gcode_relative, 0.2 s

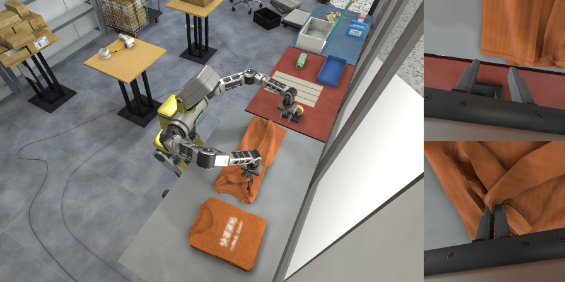R 500 -111 43, 0 0 -100, -100 0 0, 4. L 560 349 126, 5 0 -100, -98 17 -5, 48. Base. Camera 622 -901 1391, -26 55 -80, 90 43 1

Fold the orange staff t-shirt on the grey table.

T1 G91 G1 X2.2 Y-3.1 Z-1.2 A0.0 B0.0 C0.0 S3.7
